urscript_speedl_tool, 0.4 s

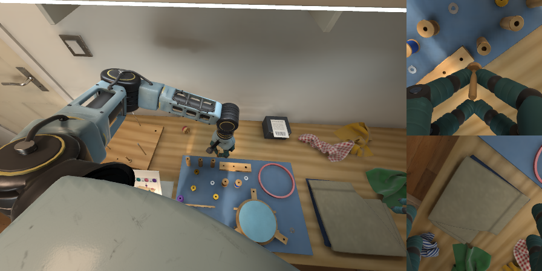R 540 427 5, 0 100 1, -52 -1 85, 112, tips 19 -66 131, 19 66 131, -19 66 131, -19 -66 131. L 76 587 300, 0 100 1, -72 0 69, 0, tips 19 8 130, 19 -9 131, -19 -5 130, -19 6 130. Base. Head 29 57. Camera 749, 0 84 54, 100 0 0

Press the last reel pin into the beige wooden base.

speedl(in_tool([0.000, 0.000, 0.000, 0.00, 0.00, 0.00]), a=5) # right
rq_move(0) # right
set_thumb([0.000, 0.000, 0.000]) # right
set_index([0.000, 0.000, 0.000]) # right
set_middle([0.000, 0.000, 0.000]) # right
set_ring([0.000, 0.000, 0.000]) # right
speedl(in_tool([0.115, 0.153, -0.033, 0.00, 0.00, -0.46]), a=5) # left
rq_move(255) # left
set_thumb([0.000, 0.000, 0.000]) # left
set_index([0.000, 0.000, 0.000]) # left
set_middle([0.000, 0.000, 0.000]) # left
set_ring([0.000, 0.000, 0.000]) # left
set_base([0.000, 0.000, 0.000])
set_head([0.00, 0.00])
